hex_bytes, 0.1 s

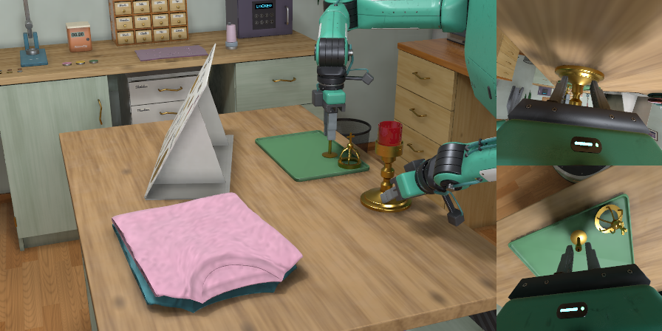R 197 580 1619, 0 100 0, 13 0 -99, 24. L 307 613 1312, -34 61 72, -91 0 -42, 45. Camera 646, -1 38 92, 100 2 0

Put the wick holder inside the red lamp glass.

7FF802807800800800C7B800800800800800800973
